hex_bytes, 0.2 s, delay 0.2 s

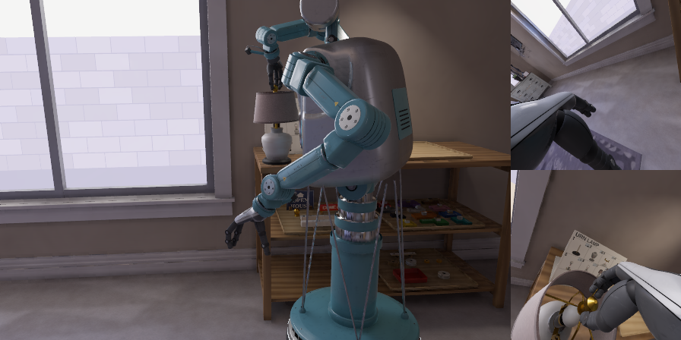R 84 26 1737, 0 100 -1, 47 0 88, 36, tips 15 21 124, 24 72 125, 7 72 125. L -25 466 1065, 0 100 0, 85 0 -53, 96, tips 15 12 123, 21 -106 124, 4 -106 125. Base. Camera 1097, 0 22 98, 100 2 0

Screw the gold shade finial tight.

8027F68057FB7F63139F9800800800800800800800800800800800800800800800000800800800800800800800800800800800800
